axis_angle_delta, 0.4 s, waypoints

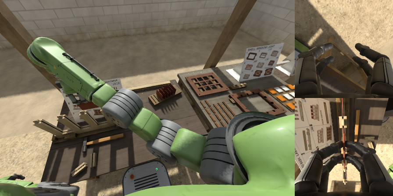R 495 223 1105, 0 0 -100, -100 0 0, 0, tips 18 -6 146, 18 8 146, -18 8 146, -18 -6 146. L 243 692 755, 5 14 -99, 70 70 13, 50, tips 18 33 147, 18 -33 146, -18 -33 146, -18 33 147. Base. Head -14 53. Camera 105 -14 1539, 59 -15 -80, -24 -97 0

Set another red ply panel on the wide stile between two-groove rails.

right position: 0.3 -0.2 -14.2; rotation: 0.08 0.53 0.85 1.0; gripper: 0.0; thumb: 0.0 2.9 -1.9; index: 0.0 -4.2 -3.4; middle: 0.0 -4.1 -3.2; ring: 0.0 4.0 -3.2
left position: 0.0 0.0 0.0; thumb: 0.0 0.0 0.0; index: 0.0 0.0 0.0; middle: 0.0 0.0 0.0; ring: 0.0 0.0 0.0
base: 0.0 0.0 0.0
